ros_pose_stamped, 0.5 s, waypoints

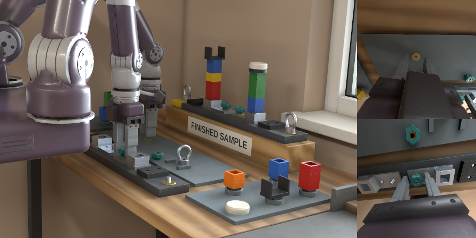R 304 -16 46, 0 0 -100, 3 -100 0, 42. L 475 156 37, 0 0 -100, -19 -98 0, 40. Base. Camera -398 -1258 448, 56 80 -22, 83 -56 4
right_pose: {position: {x: 0.3036, y: -0.0159, z: 0.0456}, orientation: {x: 1.000, y: 0.017, z: 0.001, w: 0.001}}
right_gripper: {position: 0.0419}
left_pose: {position: {x: 0.4749, y: 0.1564, z: 0.0374}, orientation: {x: -0.995, y: 0.095, z: 0.001, w: 0.001}}
left_gripper: {position: 0.0402}
base: {forward: 0.0000, left: 0.0000, turn_left: 0.000}

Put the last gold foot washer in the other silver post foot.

right_pose: {position: {x: 0.3036, y: -0.0162, z: 0.0463}, orientation: {x: 0.967, y: 0.253, z: 0.001, w: 0.000}}
right_gripper: {position: 0.0000}
base: {forward: 0.0001, left: -0.0001, turn_left: 0.000}
